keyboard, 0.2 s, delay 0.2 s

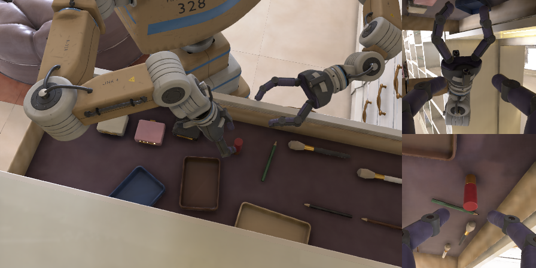R 71 797 336, 44 90 1, -3 0 100, 44, tips 0 -31 146, 0 29 146. L 147 701 365, -92 18 -36, 37 0 -93, 53, tips 0 35 146, 0 -34 146. Camera 906, 0 92 40, 100 0 0

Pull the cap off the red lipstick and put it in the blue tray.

R> d6 f13 thumb 0 -6 2 index 0 9 3
